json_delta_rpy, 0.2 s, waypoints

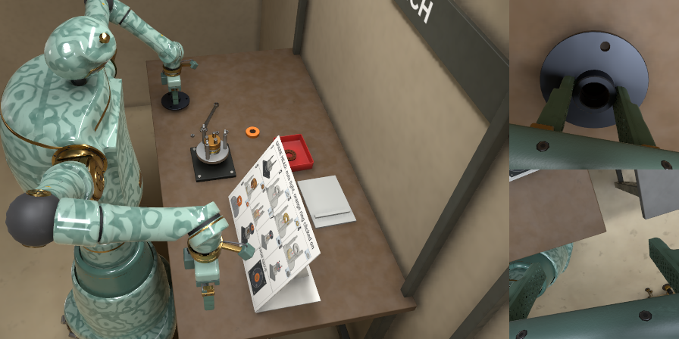R 330 -464 320, 0 0 -100, 0 -100 0, 110. L 255 514 31, 0 0 -100, 9 -100 0, 42. Base. Camera 322 -1011 1290, 12 66 -74, 99 -12 5

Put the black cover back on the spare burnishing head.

{"right": {"position": {"x": -0.6, "y": -0.8, "z": -0.1}, "rotation": {"roll": 0.1, "pitch": 0.0, "yaw": 0.0}}, "left": {"position": {"x": 3.0, "y": -6.6, "z": 38.6}, "rotation": {"roll": 0.0, "pitch": -0.1, "yaw": 0.1}, "grip": 0.29}}
